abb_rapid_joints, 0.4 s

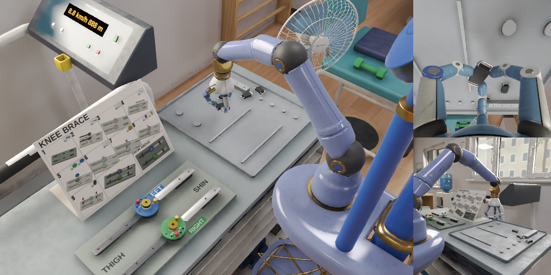R joints -2 38 -14 85 10 58 16, 582 -67 89, 0 0 -100, 86 -51 0, 29, tips 0 -24 132, 18 11 131, -18 11 132. Torso joints 540. Base. Camera -133 875 1138, 44 -53 -72, -76 -65 1
MoveAbsJ [-2.2,38.3,-14.2,85.2,10.2,57.7,16.1], vmax, fine, tool0;
g_MoveTo 28.9;
Set_thumb [0.0,-24.3,132.2];
Set_index [18.3,11.4,131.4];
Set_middle [-18.4,11.1,131.9];
Set_torso [539.6];
Set_base [0.0,0.0,0.0];

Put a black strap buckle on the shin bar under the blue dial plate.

MoveAbsJ [-12.2,34.4,-17.6,91.4,11.9,56.1,37.5], vmax, fine, tool0;
g_MoveTo 14.0;
Set_thumb [0.0,-18.4,129.3];
Set_index [18.3,7.4,130.4];
Set_middle [-17.1,6.3,130.4];
